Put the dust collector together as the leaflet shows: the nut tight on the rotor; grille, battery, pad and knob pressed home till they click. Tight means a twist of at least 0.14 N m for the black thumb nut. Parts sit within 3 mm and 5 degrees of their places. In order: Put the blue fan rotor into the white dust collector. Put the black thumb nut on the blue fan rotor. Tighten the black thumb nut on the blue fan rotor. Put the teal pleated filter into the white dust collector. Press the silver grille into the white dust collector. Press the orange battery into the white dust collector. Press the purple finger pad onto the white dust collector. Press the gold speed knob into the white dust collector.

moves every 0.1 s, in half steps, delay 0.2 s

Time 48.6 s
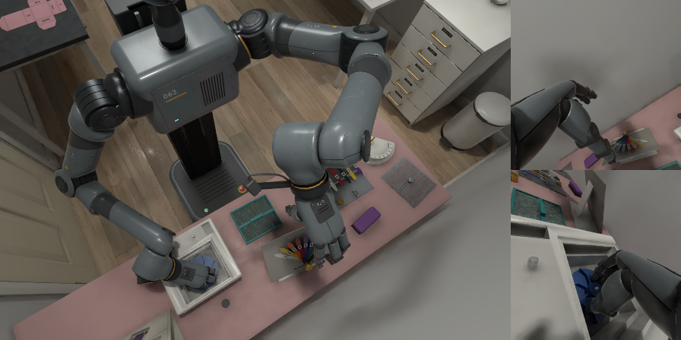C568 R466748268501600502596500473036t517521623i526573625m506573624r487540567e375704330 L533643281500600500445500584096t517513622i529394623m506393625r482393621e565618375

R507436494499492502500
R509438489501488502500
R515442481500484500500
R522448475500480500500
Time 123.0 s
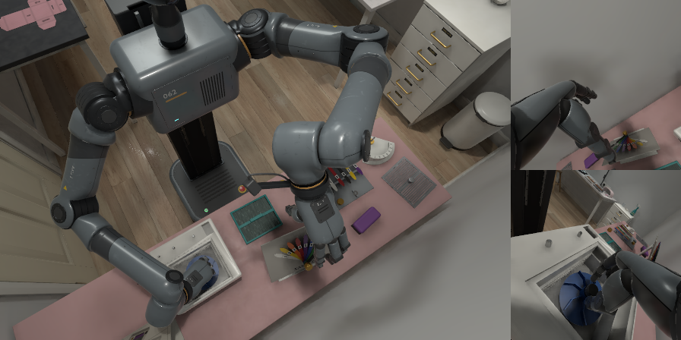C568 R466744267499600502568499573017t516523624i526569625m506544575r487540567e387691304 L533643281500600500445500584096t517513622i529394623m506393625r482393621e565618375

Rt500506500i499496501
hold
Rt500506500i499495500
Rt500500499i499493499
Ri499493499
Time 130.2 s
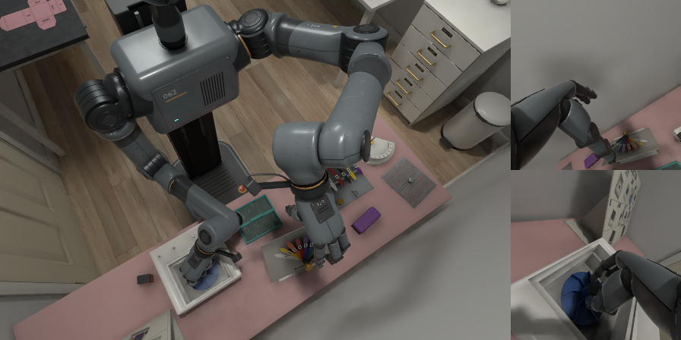C568 R467744268501600498432500427016t516524623i526569625m506544571r487541563e424721350 L533643281500600500445500584096t517513622i529394623m506393625r482393621e565618375

Rm500500502
hold
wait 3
R500500500500492500500t500495500i501505500
R499500498500484500500
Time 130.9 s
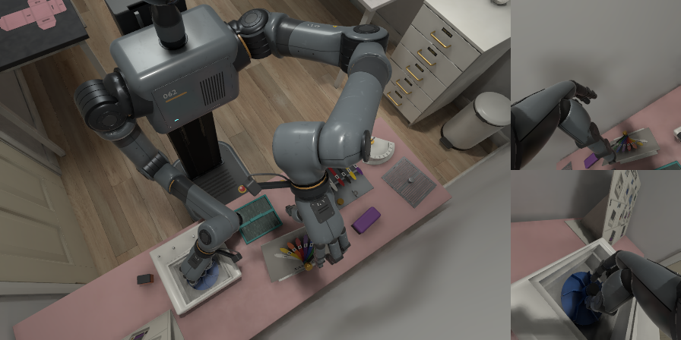C568 R467744268501600498432500427017t517523623i526569625m506544575r487541566e424721350 L533643281500600500445500584096t517513622i529394623m506393625r482393621e565618375

R497500497500476500500
R495500497502468499500i500501500e456504492
R497498497502464499500e440500480
R495500497501464502500e437498477
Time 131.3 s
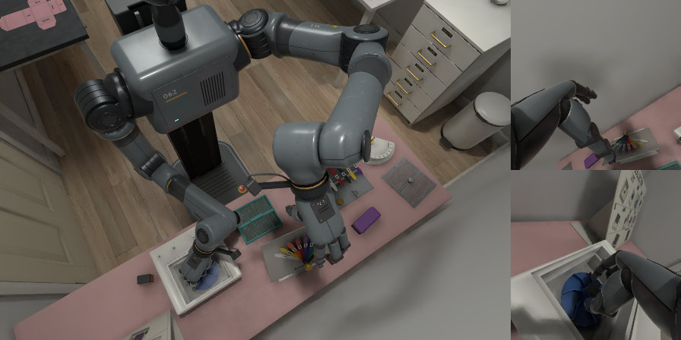C568 R466744267501600499443500418024t517519623i526574625m506544575r487541566e418721350 L533643281500600500445500584096t517513622i529394623m506393625r482393621e565618375

R497500497501464502500
R498500499502464499500
R498498499502464499500
R499498498500464500500
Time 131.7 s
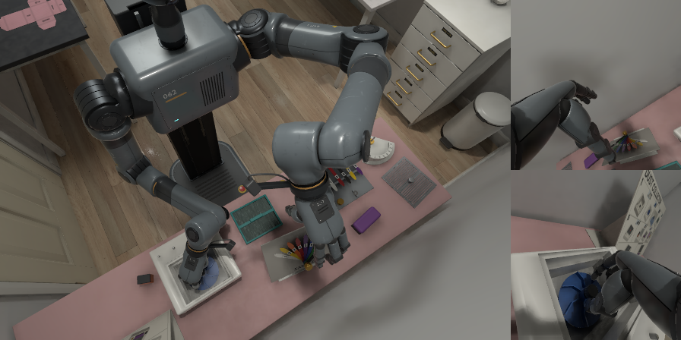C568 R466744267500600500467500405024t517519623i526574625m506544575r487541566e407721347 L533643281500600500445500584096t517513622i529394623m506393625r482393621e565618375

R499500498500464500500e458492493
R500500500500466500500
R500500500499466498500
R499500498499464498500
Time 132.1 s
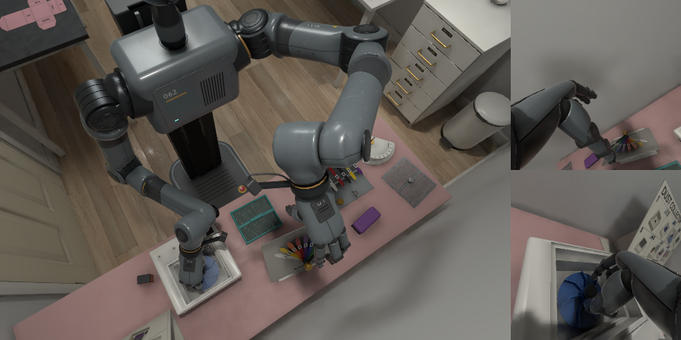C568 R465744266499600500494500400024t517519623i526574625m506544575r487541566e398719346 L533643281500600500445500584096t517513622i529394623m506393625r482393621e565618375

R501500498500464500500
R502500499502464499500
R500500500502464499500
R499500498499464498500
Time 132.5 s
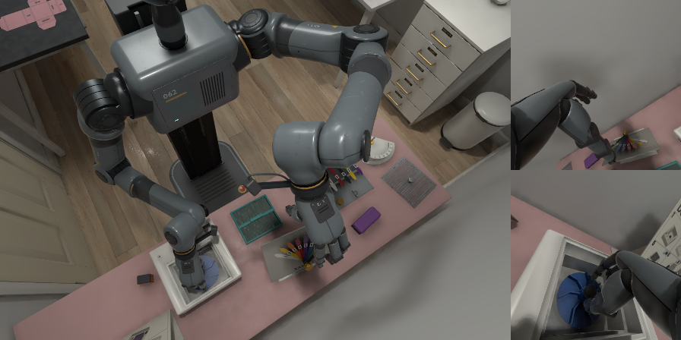C568 R466744266500600500521500402024t517519623i526574625m506544575r487541566e391717344 L533643281500600500445500584096t517513622i529394623m506393625r482393621e565618375

R499500498499466498500
R500500500500466500500
R500500500500464500500
R501500498500464500500
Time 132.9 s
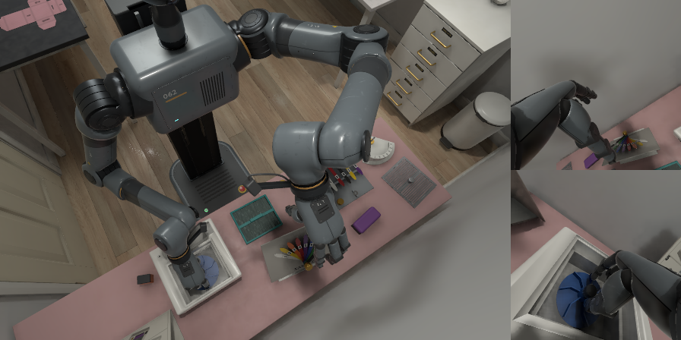C568 R466744266500600501546501411024t517519623i526574625m506544575r487541566e384714342 L533643281500600500445500584096t517513622i529394623m506393625r482393621e565618375

R501500498500464500500
R500500500502464499500
R500500500501464498500
R500500500499466498500
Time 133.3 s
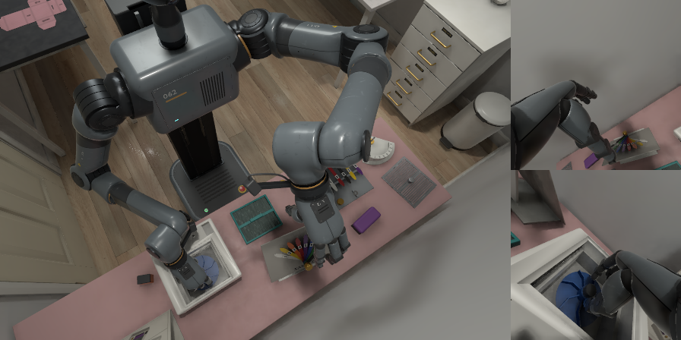C568 R466745266499600500569501427024t517519623i526574625m506544575r487541566e379709336 L533643281500600500445500584096t517513622i529394623m506393625r482393621e565618375

R500502500500470500500
R500502500500474500500
R502500499500480500500
R500500500500486500500
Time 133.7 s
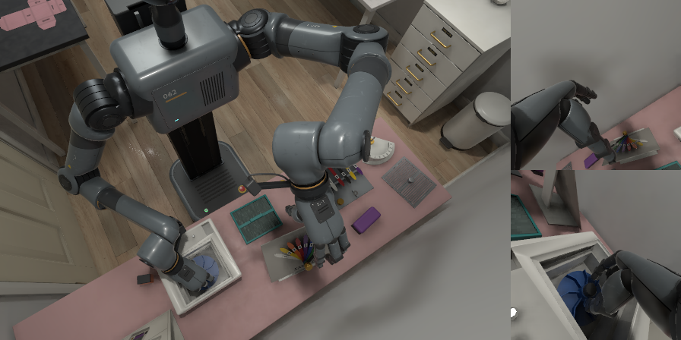C568 R466745266499600500584501446024t517519623i526574625m506544575r487541566e375705332 L533643281500600500445500584096t517513622i529394623m506393625r482393621e565618375

R500500500502492499500
hold
hold
hold
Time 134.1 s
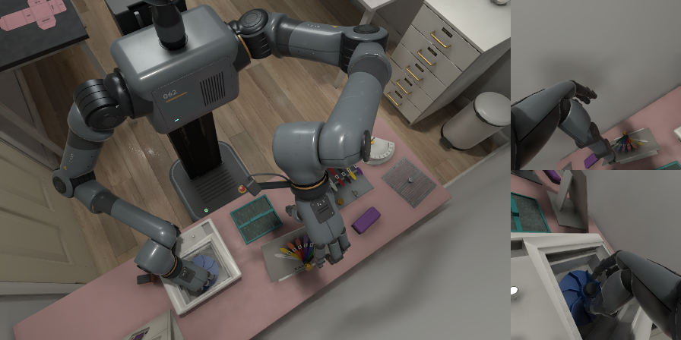C568 R466745266500600501589501454024t517519623i526574625m506544575r487541566e374703330 L533643281500600500445500584096t517513622i529394623m506393625r482393621e565618375

R501500502t500505500i500495500
R501500504
Rt500505500i500495500
Rt500504500i500495500
Rt500504500i500495500
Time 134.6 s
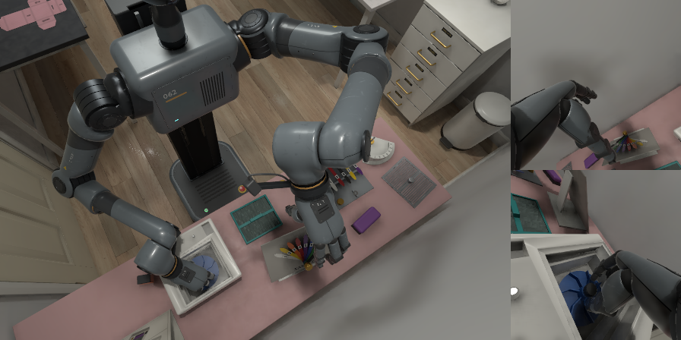C568 R466745266500600501589501454018t517523623i526570625m506544575r487541566e374704330 L533643281500600500445500584096t517513622i529394623m506393625r482393621e565618375

Rt500499500i500495500
Rt500498500i500494500
Ri499494500
Rt500501500i500498500
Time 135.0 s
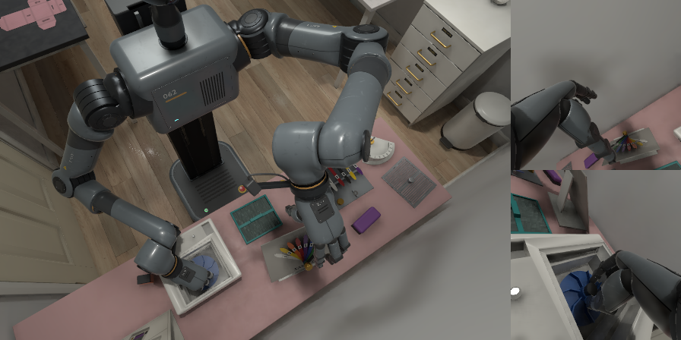C568 R466745266500600501589501454014t517524624i525564625m506544575r487541566e374704330 L533643281500600500445500584096t517513622i529394623m506393625r482393621e565618375

Rt501508499i500494498m500500499r500500499
Rt501511498i499491496m500500497r500500497
Rt501508498i500493497
Rt501509498i499491497m500500497r500500497
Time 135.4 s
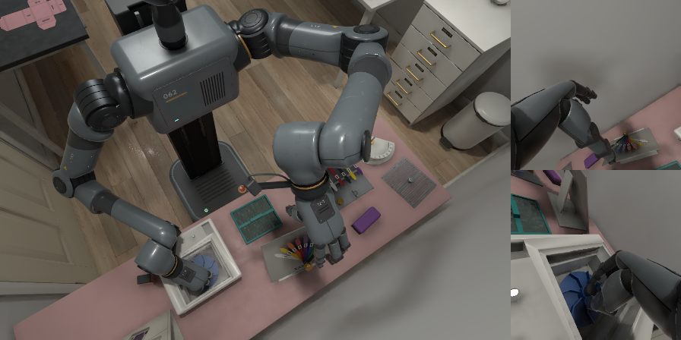C568 R466745266500600501589501454012t517524623i525561625m506544574r487541565e374704330 L533643281500600500445500584096t517513622i529394623m506393625r482393621e565618375

Rm500500497r500500497
Ri499490497m500500497
R500498500498506501500t501510498m500500497r500500497
R498498501498514501500m500500497
R498498501500518500500i499490497m500500497r500501497
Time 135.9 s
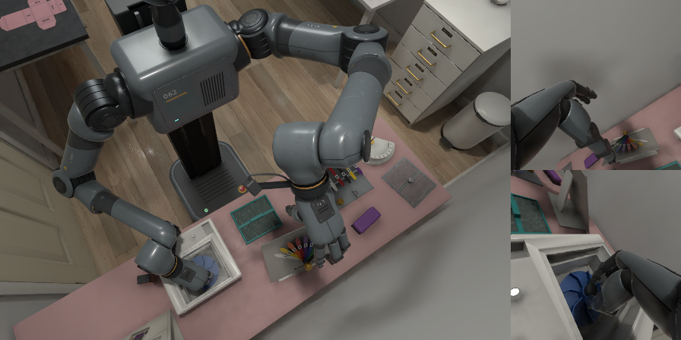C568 R466745266499600501589501454011t516525623i525561625m506544569r487541561e374704330 L533643281500600500445500584096t517513622i529394623m506393625r482393621e565618375

R498498501500520500500t503510498i499489496m500500497
R500498500500518500500m500500497r500501498
R500498500500518500500t503508499i499491497r500501498
R498498501500518500500m500501498
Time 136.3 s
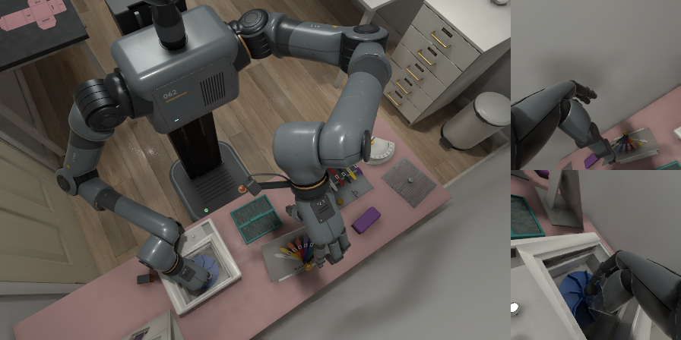C568 R466745266500600501581501442011t515525623i525561625m506544566r487542558e376707334 L533643281500600500445500584096t517513622i529394623m506393625r482393621e565618375

R498498501500518500500i499492498
R500500500500518500500
R501498502500518500500
R498498501500518500500
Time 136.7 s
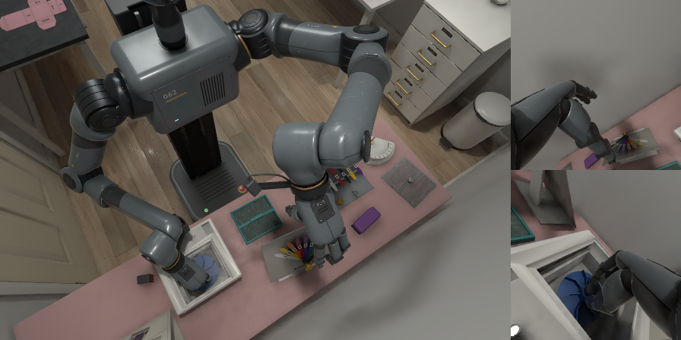C568 R466745266500600501573501432012t516525624i525562625m506545563r486542556e378709336 L533643281500600500445500584096t517513622i529394623m506393625r482393621e565618375

R498500501500520500500
R500500500498520501500
R501500502498518501500
R499500502500518500500
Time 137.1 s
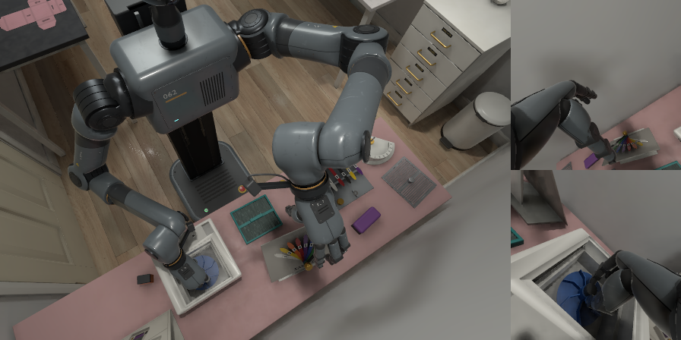C568 R466745266500600501562501422012t516525624i525561625m506545563r486542556e381712340 L533643281500600500445500584096t517513622i529394623m506393625r482393621e565618375

R498500501500518500500
R498500501501518502500
R498498501501518502500e511506503
R498498501500518500500
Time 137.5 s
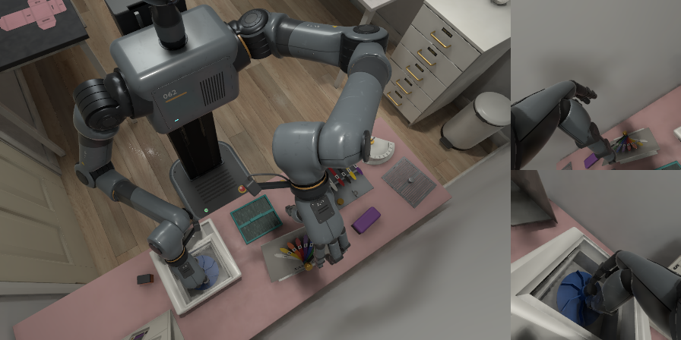C568 R465745266500600500551500414012t516525624i525561625m506545563r486542556e384714342 L533643281500600500445500584096t517513622i529394623m506393625r482393621e565618375

R501500502500518500500
R501500502500518500500
R500498500500518500500
R500500500500518500500
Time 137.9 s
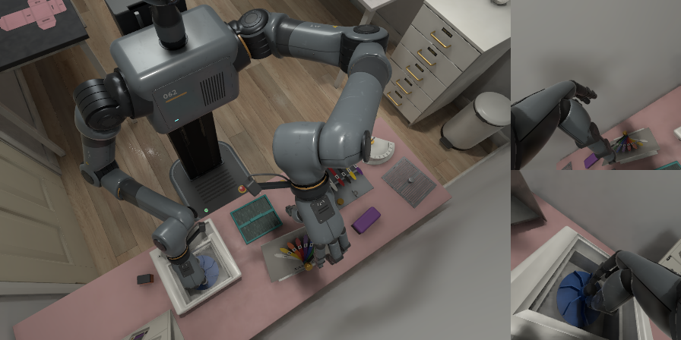C568 R465745266500600501539501408012t516525624i525562625m506545563r486542556e387715343 L533643281500600500445500584096t517513622i529394623m506393625r482393621e565618375

R498500501500518500500
R501498502500518500500
R500500500500518500500
R500500500500518500500
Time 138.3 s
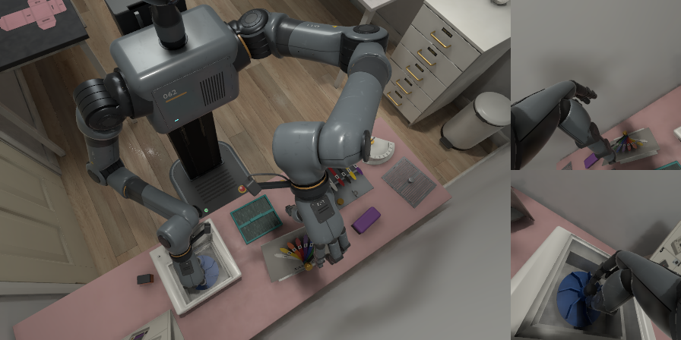C568 R465745266500600501526501403012t516525624i525561625m506545563r486542556e390717345 L533643281500600500445500584096t517513622i529394623m506393625r482393621e565618375

R501500502501518502500t504509498i499491497
R501500502501518502500i499492497
R501500502500518500500i499491497
R501500502500518500500t503511498i499489496
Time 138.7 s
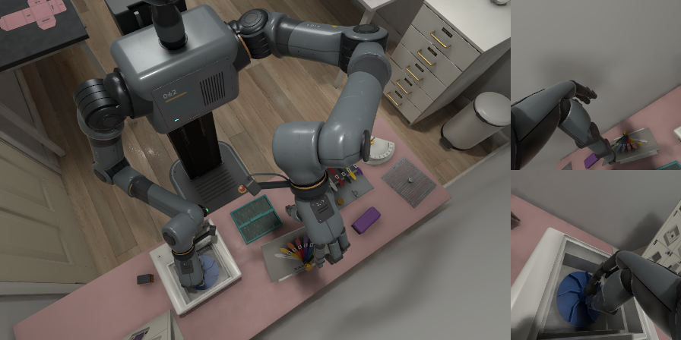C568 R465745266500600501512501401012t516525624i525561625m506545563r486542556e394718346 L533643281500600500445500584096t517513622i529394623m506393625r482393621e565618375

R501500502500518500500t503513497i499488496
R501500502500518500500t504515497i499486495
R502500501500518500500t504516496i499484494
R502500501500518500500t504518495i498483493
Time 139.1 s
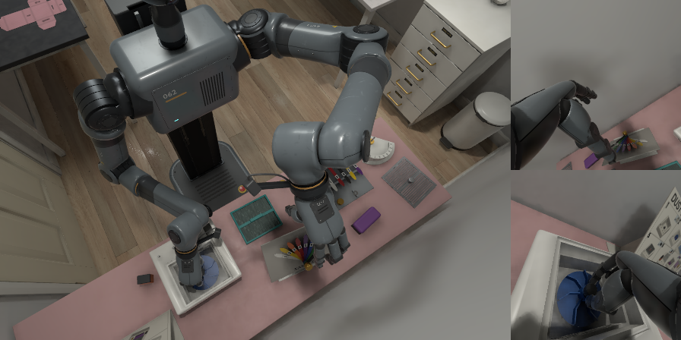C568 R465745267500600501499501400012t516525623i525561625m506545563r486542556e398719347 L533643281500600500445500584096t517513622i529394623m506393625r482393621e565618375

R501500502500520500500
R501500502500520500500
R502500501500518500500
R502498501501518502500
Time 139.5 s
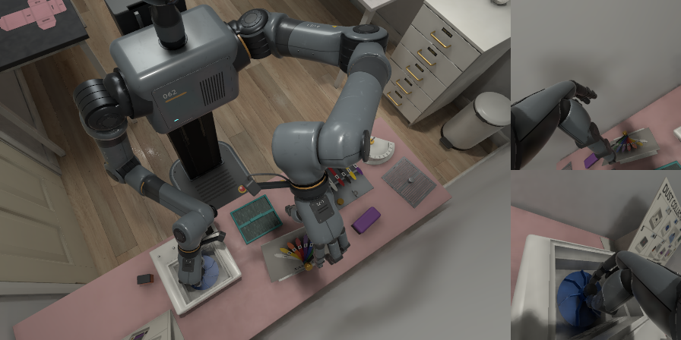C568 R465745267501600501484501401011t515526623i525561625m506545563r486542556e402720348 L533643281500600500445500584096t517513622i529394623m506393625r482393621e565618375

R502498501501518502500e515500494
R502500501500518500500
R500498500500518500500e507500488
R501498502500518500500t507517496e503498482
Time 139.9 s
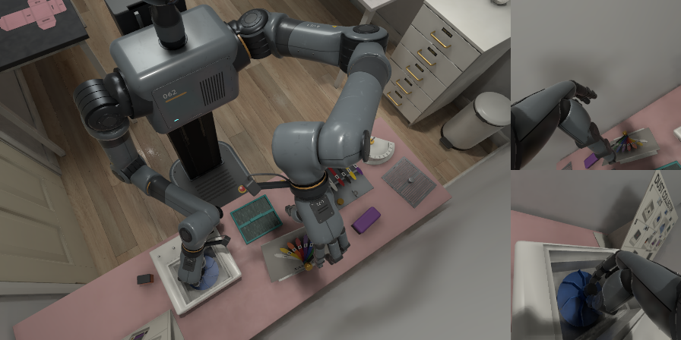C568 R465745267500600501471501404010t515526623i525561625m506545563r486542556e406720347 L533643281500600500445500584096t517513622i529394623m506393625r482393621e565618375

R502498501500518500500
R502498501500518500500t507515497i499485495e509498487
R502498501500518500500t507517496i499483494e507498481
R502498499500518500500e508498483
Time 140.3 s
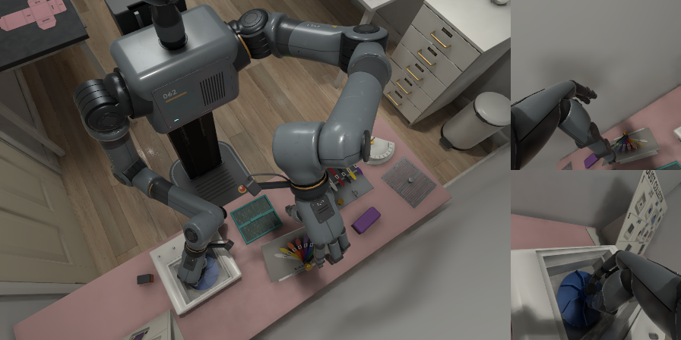C568 R465745267500600501458501409011t515526623i525561625m506545563r486542556e407720344 L533643281500600500445500584096t517513622i529394623m506393625r482393621e565618375

R500500500500518500500e511498486
R500500500500518500500
R500500500500520500500
R500500500500520500500
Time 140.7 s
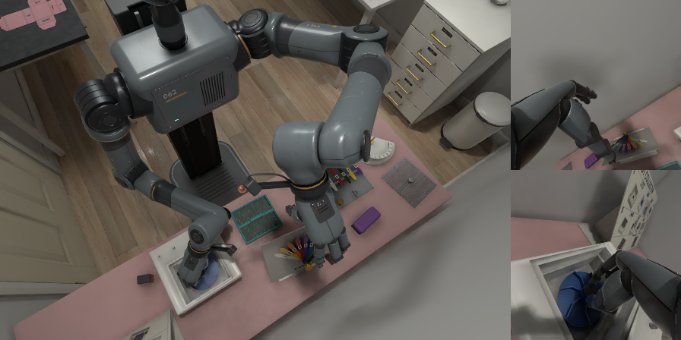C568 R465745267501600500447500415011t516526624i525561625m506545563r486542556e409720342 L533643281500600500445500584096t517513622i529394623m506393625r482393621e565618375

R500498500500518500500
hold
R500500500
hold
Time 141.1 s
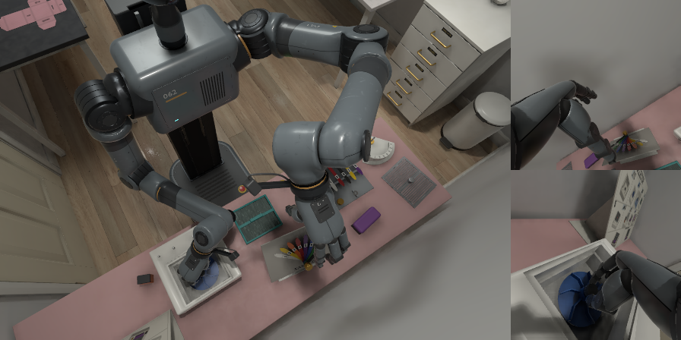C568 R465745267501600500436501423010t516526624i525561625m506545563r486542556e413720342 L533643281500600500445500584096t517513622i529394623m506393625r482393621e565618375

hold
Rt507525492i498476489
Rt507527491i498474488
Rt507529490i498473487
Ri498473487
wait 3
R500498500500504500500
R500500500500506500500
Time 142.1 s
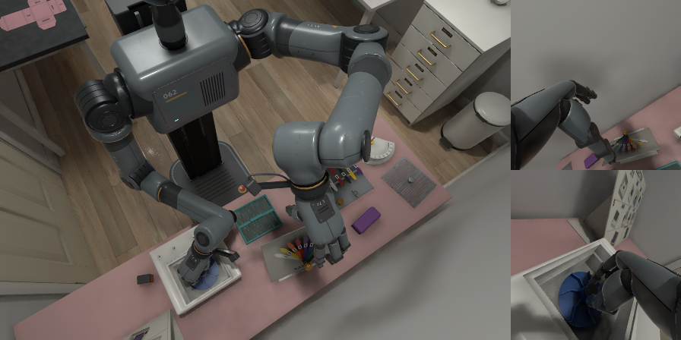C568 R465745267501600500436501423010t515527623i525560625m506545563r486542556e413720342 L533643281500600500445500584096t517513622i529394623m506393625r482393621e565618375

R498500501500508500500
R498500501500508500500
R500500500500506500500
R498498501500506500500t510529490
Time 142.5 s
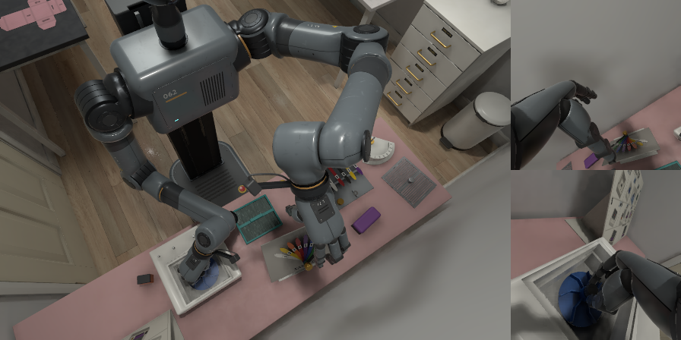C568 R465745267501600500432501427010t514527623i525560625m506545563r486542556e415720342 L533643281500600500445500584096t517513622i529394623m506393625r482393621e565618375

hold
R498500501500504500500
hold
R500500500500498500500
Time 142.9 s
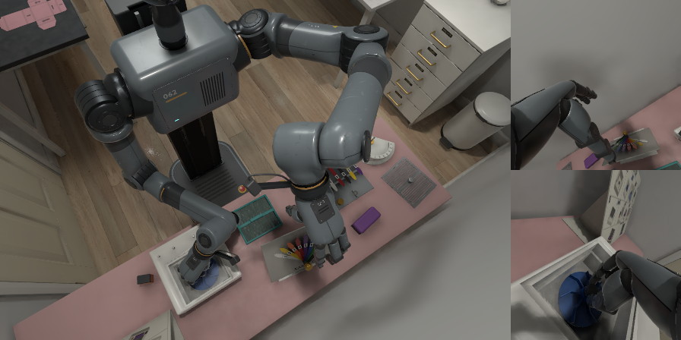C568 R465745267501600500430501429010t515527623i525560625m506545563r486542556e416720342 L533643281500600500445500584096t517513622i529394623m506393625r482393621e565618375

R500500500500498500500
hold
hold
hold
R500500500500504500500
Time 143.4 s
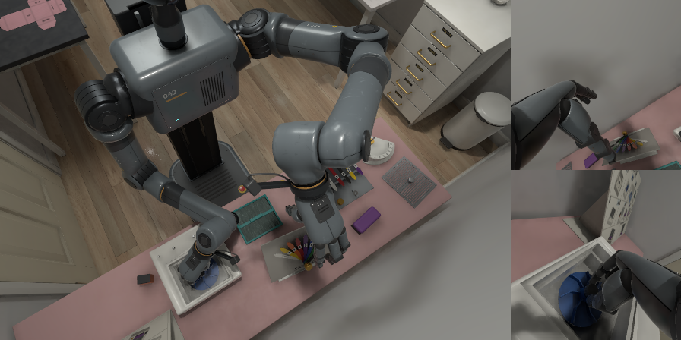C568 R465745267501600500431501428010t515527623i525560625m506545563r486542556e416720342 L533643281500600500445500584096t517513622i529394623m506393625r482393621e565618375

R500500500500508500500
R498500501500508500500
R498500501500508500500
R498500501500508500500
R498500501500508500500
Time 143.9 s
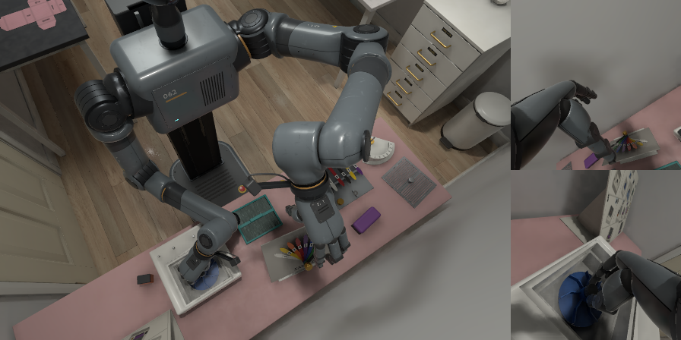C568 R465745267501600500428500431010t515527623i525560625m506545563r486542556e417720342 L533643281500600500445500584096t517513622i529394623m506393625r482393621e565618375

R499500502500510500500t511529490
R499500502500510500500
R500500500500508500500
R500500500500508500500
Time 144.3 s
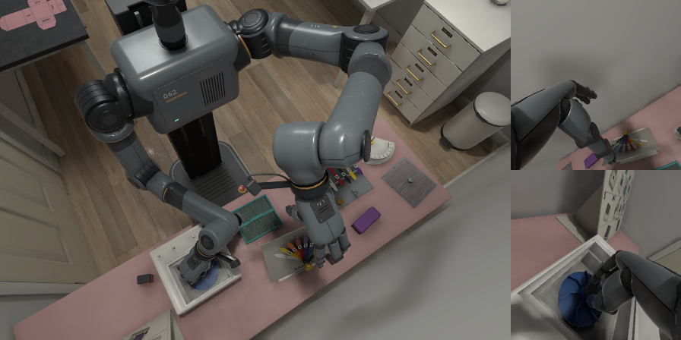C568 R465745267501600500424501436010t515527623i525560625m506545563r486542556e419720342 L533643281500600500445500584096t517513622i529394623m506393625r482393621e565618375

R500500500500508500500
R500500500500508500500
R500500500500508500500
hold
